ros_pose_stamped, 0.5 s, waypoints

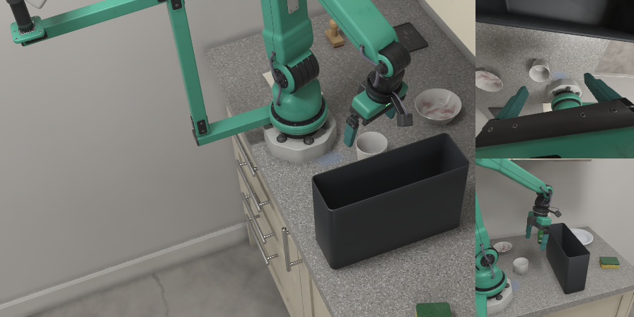R 210 84 191, -23 -9 -97, 33 -94 1, 110. Camera 1284 -429 1385, -67 14 -73, 32 94 -11
pose: {position: {x: 0.2099, y: 0.0845, z: 0.1909}, orientation: {x: 0.978, y: 0.167, z: -0.121, w: 0.026}}
gripper: {position: 0.1100}

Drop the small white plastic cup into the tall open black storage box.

pose: {position: {x: 0.1475, y: 0.1233, z: 0.0799}, orientation: {x: 0.959, y: 0.227, z: -0.149, w: 0.076}}
